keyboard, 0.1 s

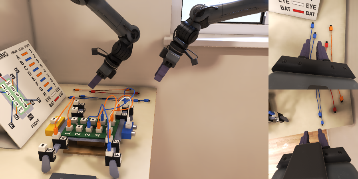R 100 364 1017, -49 87 6, 12 0 99, 32. L -187 432 1105, -64 76 7, 12 1 99, 24. Base. Camera 504, 0 38 92, 100 0 0

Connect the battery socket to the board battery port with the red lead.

R> f3 w1 L> a1 f3 w5 j2
